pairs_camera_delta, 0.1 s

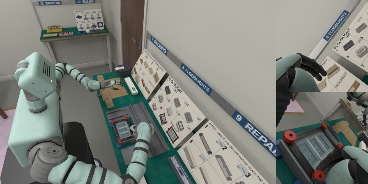R -28 282 976, -4 75 66, -53 -58 62, 16, tips 14 27 103, 17 55 104, 3 56 104. L -139 -37 1157, 68 31 66, -68 59 43, 37, tips 13 -14 105, 18 -63 105, 3 -64 105. Base. Camera 920, 4 -74 -67

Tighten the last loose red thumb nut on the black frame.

R: position x=+0 y=-2 z=+1 rotation rx=-0.5 ry=+12.7 rz=+11.1 grip=-16 thumb thumb_x=+4 thumb_y=+33 thumb_z=-17 index index_x=-1 index_y=-22 index_z=-9 middle middle_x=+0 middle_y=-13 middle_z=-4 | L: position x=+0 y=+0 z=+0 rotation rx=-0.1 ry=+0.0 rz=+0.0 grip=-1 index index_x=+0 index_y=+1 index_z=+0 middle middle_x=+0 middle_y=-1 middle_z=+0 | base forward=+0 left=+0 turn_left=+0.0
